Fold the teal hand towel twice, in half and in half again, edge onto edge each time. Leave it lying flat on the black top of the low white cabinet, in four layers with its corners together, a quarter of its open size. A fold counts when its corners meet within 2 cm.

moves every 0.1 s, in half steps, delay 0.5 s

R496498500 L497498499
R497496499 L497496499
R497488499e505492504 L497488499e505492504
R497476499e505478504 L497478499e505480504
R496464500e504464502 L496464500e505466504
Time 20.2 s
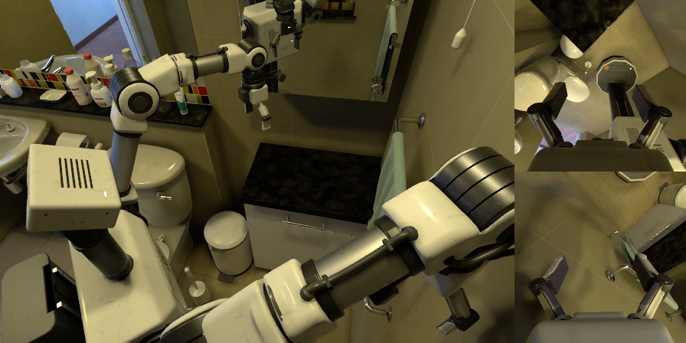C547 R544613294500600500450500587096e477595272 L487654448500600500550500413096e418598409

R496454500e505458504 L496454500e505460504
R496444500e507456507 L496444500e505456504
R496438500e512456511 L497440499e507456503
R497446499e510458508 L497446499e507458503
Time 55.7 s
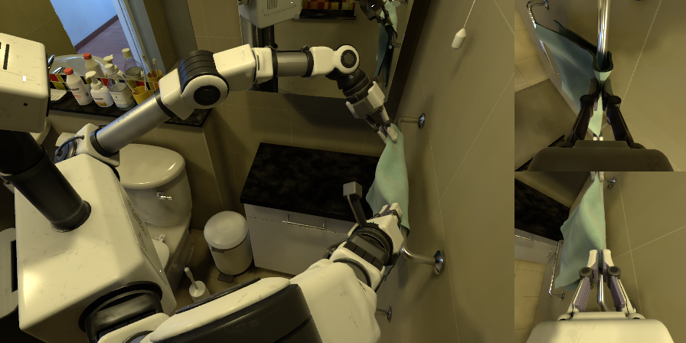C547 R556632341553541574576439479005e491553258 L571633398556573462573434480004e463587399

hold
L498498501
hold
hold
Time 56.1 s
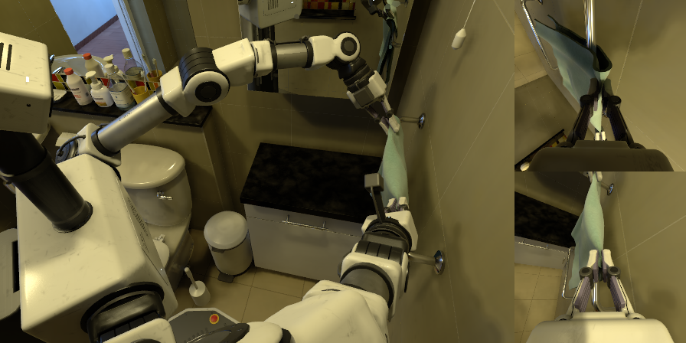C547 R556625340545544578585453477005e489553252 L569625399556571457571432481004e462586402

hold
hold
R492498503501500502500 L493498500
L493498500
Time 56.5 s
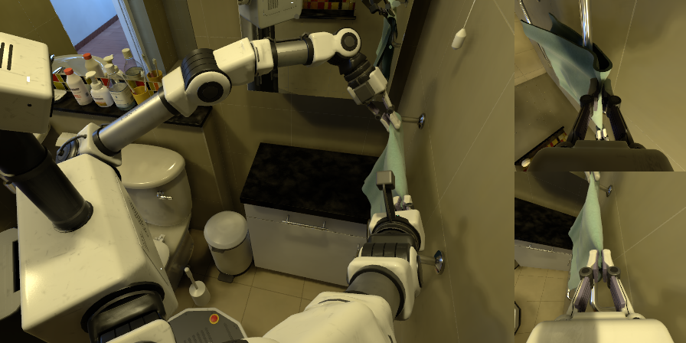C547 R558624340544544579587456476005e489554251 L570625399556571456571432481004e462587403

hold
hold
hold
hold
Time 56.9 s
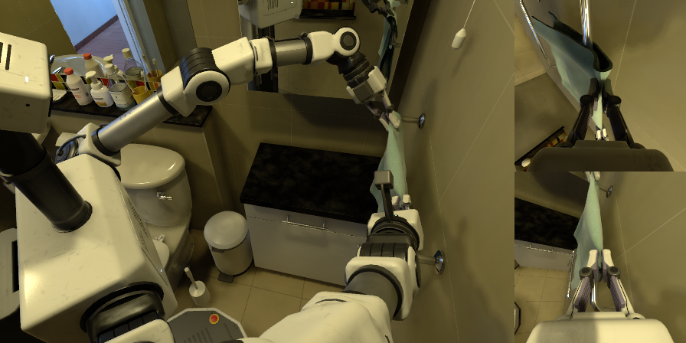C547 R557624340544544579587456476005e488554251 L569624399556571456571432481004e462587402

hold
hold
hold
hold
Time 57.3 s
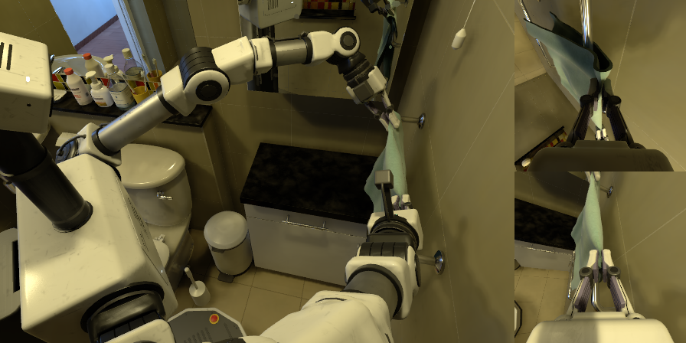C547 R557624340543544579587456476005e488554251 L569624399556571456571432481004e462586402

hold
hold
hold
hold
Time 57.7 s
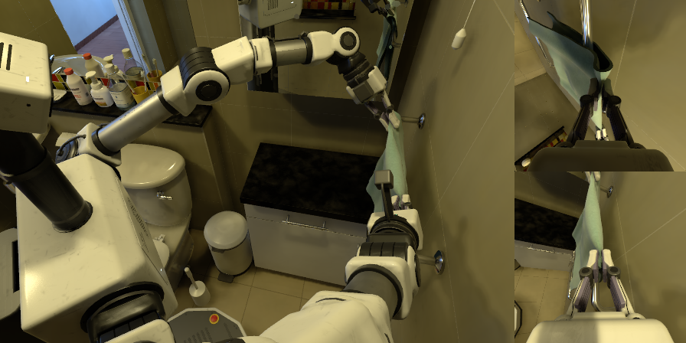C547 R557624340543544579587456476005e488554251 L569624399556571456571432481004e462586402

hold
hold
hold
hold
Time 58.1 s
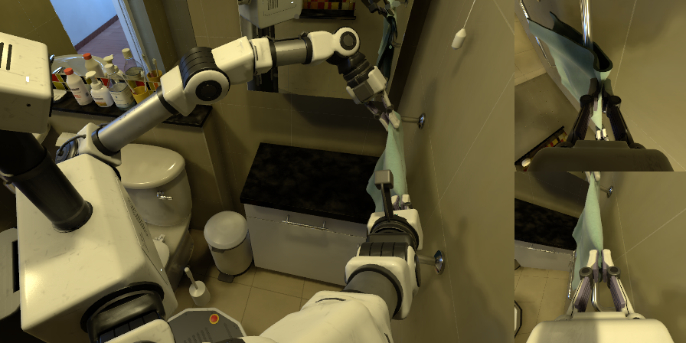C547 R557624340543544579587456476005e488554251 L569624399556571456571432481004e462586402

hold
hold
hold
hold
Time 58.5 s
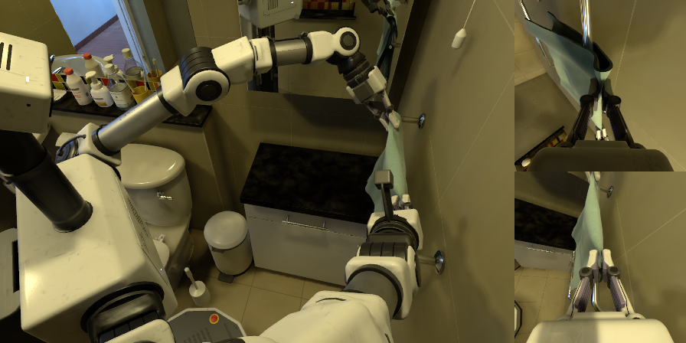C547 R557624340543544579587456476005e488554251 L569624399556571456571432481004e462586402

hold
hold
hold
hold
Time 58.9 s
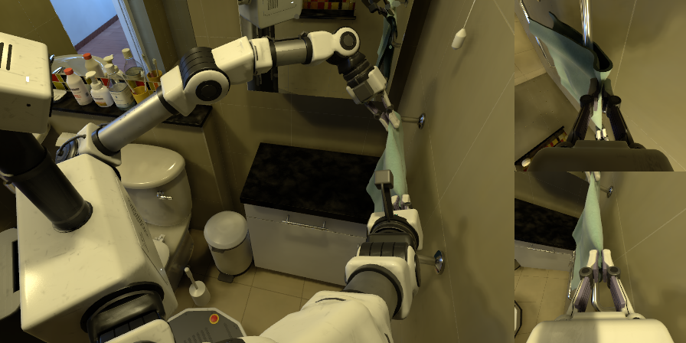C547 R557624340543544579587456476005e488554251 L569624399556571456571432481004e462586402

R490482506506502513500 L489480505
R484464513510502527500 L485462510
R478454514514502534500 L480448513
R476452515516502535500 L478448514499502498500
R474452519514500536500 L475450516
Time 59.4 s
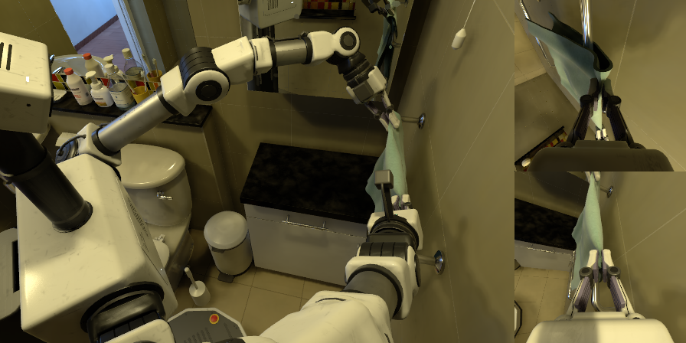C547 R557624340543544579587456476005e488554251 L569624399556571456571432481004e462586402

R472454523510496534500 L472452520500500500500
R465456530506490532500 L465454527
R458456534502484529500 L457454533501498502500
R452454540498478527500 L447452539504498502500
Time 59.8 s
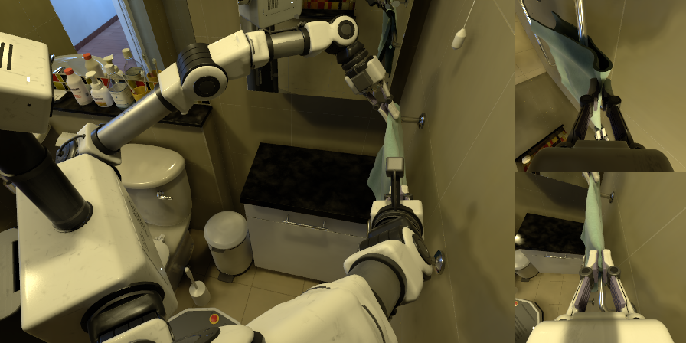C547 R554617342536544582593476472005e484551252 L567616402556570456571432481004e460584404

R445454545497474525500 L438452544504498502500
R442454550496470524500 L435454547504496502500
R441456552495468522500 L434458549507496503500
R441460557495466522500 L435464551507496503500
